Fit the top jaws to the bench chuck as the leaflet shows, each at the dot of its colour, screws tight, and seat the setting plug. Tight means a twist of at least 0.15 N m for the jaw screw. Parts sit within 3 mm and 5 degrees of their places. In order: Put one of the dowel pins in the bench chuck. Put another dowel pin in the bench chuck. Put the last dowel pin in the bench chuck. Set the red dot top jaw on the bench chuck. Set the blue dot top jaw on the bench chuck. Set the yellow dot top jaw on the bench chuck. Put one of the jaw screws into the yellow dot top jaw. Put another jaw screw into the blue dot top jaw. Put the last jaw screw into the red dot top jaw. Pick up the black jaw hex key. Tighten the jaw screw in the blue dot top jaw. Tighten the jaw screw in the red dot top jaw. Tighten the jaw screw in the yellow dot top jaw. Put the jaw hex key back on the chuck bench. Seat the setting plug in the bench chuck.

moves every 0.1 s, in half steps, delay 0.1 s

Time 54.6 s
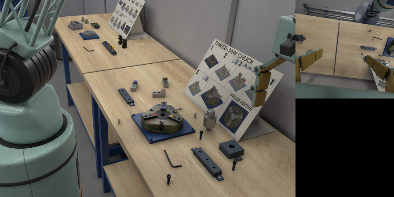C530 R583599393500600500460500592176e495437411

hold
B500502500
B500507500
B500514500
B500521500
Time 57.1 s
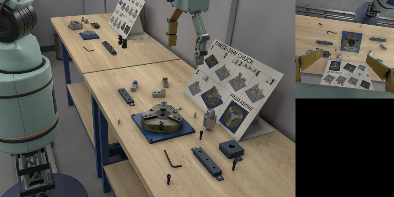C530 R534599504500600500461500592176e446437523

B499546499
B500541500
B500534500
B499528500
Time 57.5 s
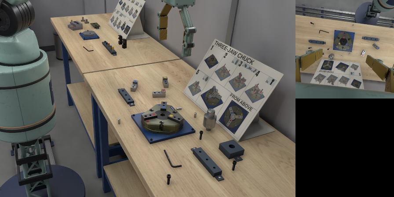C530 R526599520500600500461500592176e439437539

B499521499
B500513500
B500506500
hold
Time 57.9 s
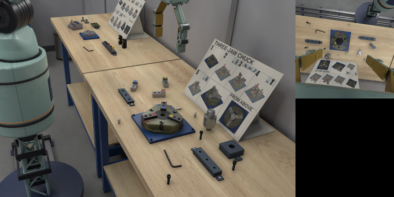C530 R524599525500600499461501592176e436437544

hold
hold
hold
hold
hold
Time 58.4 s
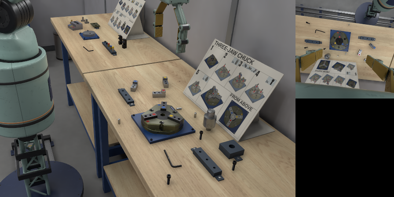C530 R524599525500600500461500592176e436437544

R500502500
R500508500e500508500
R500520500e500520500
R500532500e498532501
R500540500e500540500
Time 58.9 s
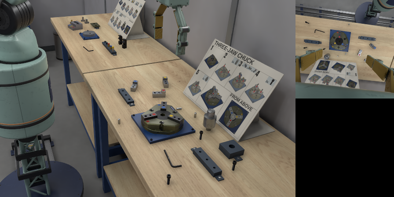C530 R524603525500600500461500592176e436441544

R500550500e504544498
R500552500e506546499
R500548500e502544499
R498544501e500544500
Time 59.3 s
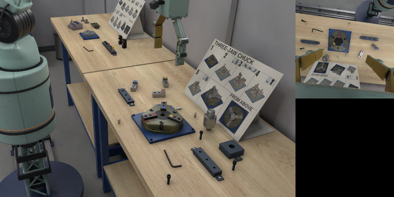C530 R524613525500600500461500592176e437450544

R500542500e498542501
R500542500e500542500
R500540500e498540501
R500542500e500542500
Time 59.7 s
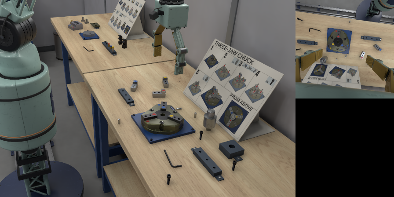C530 R524622525500600500461500592176e437459544

R500542500e498542501
R500542500e498542501
R500542500e498542501
R500542500e500542500
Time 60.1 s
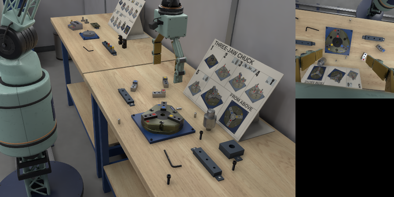C530 R524631525500600500461500592176e437468544

R500542500e500542500
R500542500e500542500
R500544500e500542500
R500540500e498542501
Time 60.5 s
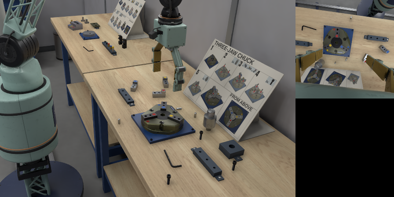C530 R524640525500600500461500592176e437477544

R500540500e498542501
R500538500e496542502
R500532500e492540502
R500520500e494526501
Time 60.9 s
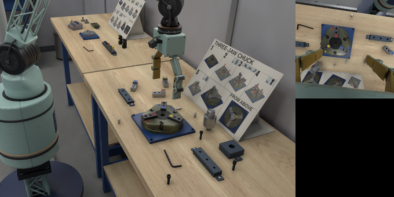C530 R524647525500600500461500592176e437485544

hold
hold
hold
hold
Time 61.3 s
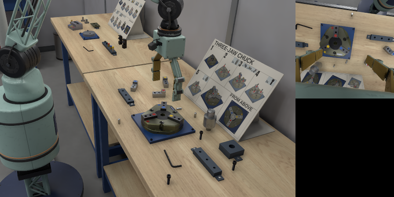C530 R524648525500600500461500592176e436487544

hold
R513512511500504500460
R530524523500510500460
R552542538500518500460
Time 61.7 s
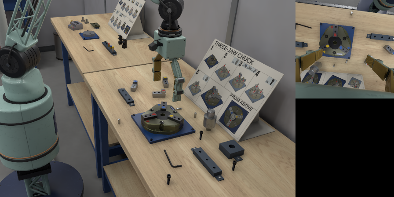C530 R527650527500600500464500593172e439488545

R566554549500524500460
R571564553500526500460
R564562550499524498460
R545552535501516497460
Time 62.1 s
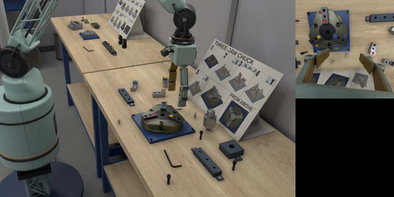C530 R540662537498600499481501598116e455497549

R524540519503508496460
R509524504502502495460
R501510502502500495460
R498502501501500497460
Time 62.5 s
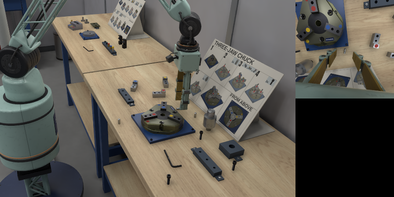C530 R543668540499600500485500599058e460501549

R500502500502500499470
hold
hold
hold
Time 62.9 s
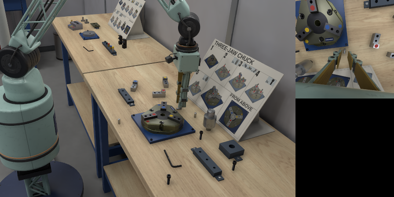C530 R543668540500600500485500599028e460501549

R500512500
R502524499
R502532499
R499528498500502500500
R499518498
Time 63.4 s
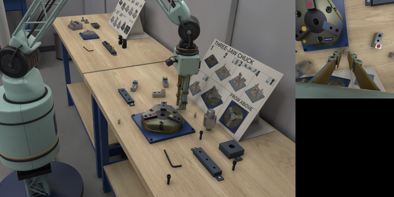C530 R544673540500600500485499599028e463503549

hold
R500502500499500498490
R500504500500500500472
hold
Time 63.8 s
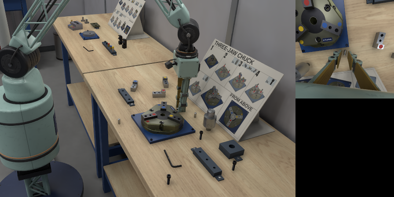C530 R543674540500600500486500599027e464503549

hold
hold
hold
hold
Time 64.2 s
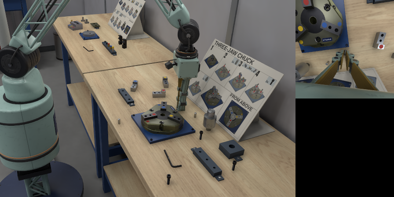C530 R544675540500600500486500599008e464504549

hold
R500496500
R501490502500498500500
R500480504500492500500
R500474509498486501500
R498476514498476501500
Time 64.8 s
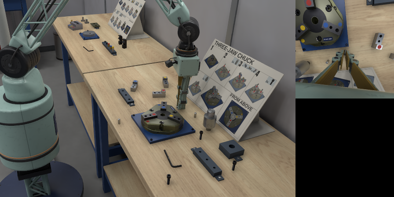C530 R543671541500600500480500598008e462502549

R500486518500468500500
R499494521500464500500
R499496521500462500500
R499496521500462500500
